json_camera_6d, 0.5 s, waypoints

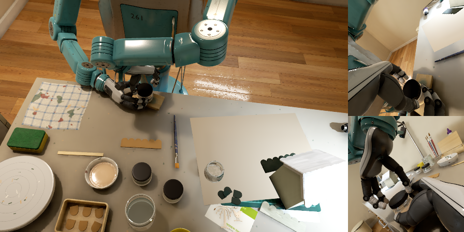R -108 -79 876, 94 1 33, 20 79 -59, 47, tips 15 15 124, 21 77 125, 4 78 125. L -101 -99 849, -5 53 85, -84 44 -33, 60, tips 15 -9 125, 21 -84 126, 4 -84 125. Camera 1485, 8 -55 -83
{"right": {"position": [-0.108, -0.079, 0.876], "rotation": [0.264, -0.618, -0.741, 0.195, 0.786, -0.586], "gripper": 0.047, "thumb": [0.015, 0.015, 0.124], "index": [0.021, 0.077, 0.125], "middle": [0.004, 0.078, 0.125]}, "left": {"position": [-0.101, -0.099, 0.849], "rotation": [0.541, 0.727, -0.422, -0.839, 0.435, -0.326], "gripper": 0.060, "thumb": [0.015, -0.009, 0.125], "index": [0.021, -0.084, 0.126], "middle": [0.004, -0.084, 0.125]}}

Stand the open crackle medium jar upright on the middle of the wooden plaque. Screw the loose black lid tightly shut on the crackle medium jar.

{"right": {"position": [-0.108, -0.078, 0.876], "rotation": [0.264, -0.617, -0.741, 0.196, 0.787, -0.585], "gripper": 0.032, "thumb": [0.017, 0.043, 0.118], "index": [0.020, 0.059, 0.122], "middle": [0.004, 0.068, 0.123]}, "left": {"position": [-0.102, -0.097, 0.847], "rotation": [0.541, 0.727, -0.422, -0.839, 0.435, -0.326], "gripper": 0.048, "thumb": [0.015, -0.016, 0.125], "index": [0.021, -0.078, 0.126], "middle": [0.004, -0.077, 0.125]}}
